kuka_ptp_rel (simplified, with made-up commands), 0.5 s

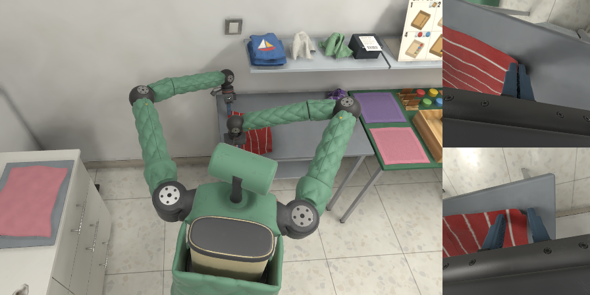R joints 105 24 -109 124 -86 74 -95, 552 39 752, 1 -4 -100, -22 98 -4, 37. L joints 98 31 -107 84 123 -85 -29, 812 98 758, -40 -17 -90, 88 20 -43, 2. Torso joints 449. Base. Camera -488 7 2120, 61 6 -79, 14 -99 3

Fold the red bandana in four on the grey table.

R: PTP_REL {A1 0.08, A2 -0.40, A3 -0.71, A4 -0.21, A5 -0.15, A6 -0.62, A7 -0.41}
L: GRIP(3.7)
